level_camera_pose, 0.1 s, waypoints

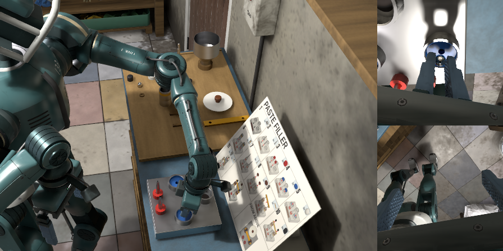R -227 838 567, 0 100 0, -30 0 -95, 110. L 26 1145 800, -20 98 5, -16 2 -99, 14. Base. Camera 1227, 2 71 71, 100 -3 0
R443709392500600500470500405110 L506786450480598505484502401014 B500500500

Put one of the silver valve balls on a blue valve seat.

R443710392 L506789450480598505484501401000 B501500500
